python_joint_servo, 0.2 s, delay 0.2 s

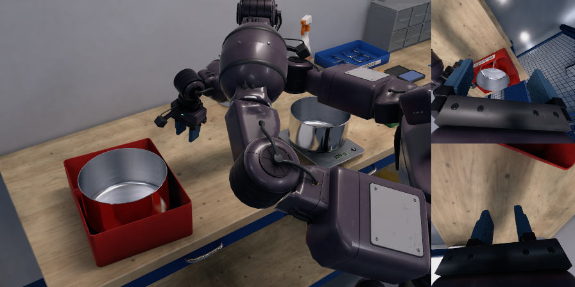R joints 86 50 -58 76 -104 98 -24, 745 -225 178, 10 -12 -99, 90 -41 14, 38. L joints 116 35 -52 86 -71 115 -96, 532 -30 446, 0 0 -100, 0 100 0, 94. Torso joints 219. Camera 425 855 930, 17 -80 -58, -98 -21 -1
right.servo_j([1.495, 0.872, -1.018, 1.321, -1.822, 1.715, -0.423])
right.gripper.move(0.038)
left.servo_j([2.018, 0.617, -0.913, 1.504, -1.239, 2.013, -1.675])
left.gripper.move(0.094)
torso.move(0.219)

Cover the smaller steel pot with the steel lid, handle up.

right.servo_j([1.406, 1.058, -1.015, 1.413, -1.875, 1.658, -0.370])
left.servo_j([2.019, 0.617, -0.913, 1.504, -1.239, 2.014, -1.674])
